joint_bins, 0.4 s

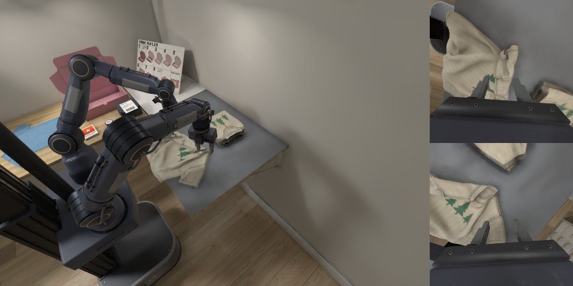R joints 2 35 15 83 -30 70 -10, 524 -195 906, 0 0 -100, 53 -85 0, 53. L joints -23 44 7 80 -24 69 -35, 498 15 904, -1 0 -100, 96 27 -1, 53. Torso joints 430. Base. Camera 225 -729 1582, 38 57 -73, 79 -61 -7

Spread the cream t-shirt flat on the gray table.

138 126 137 139 121 121 79 122 124 130 127 128 128 125 136 133 128 128 128 128
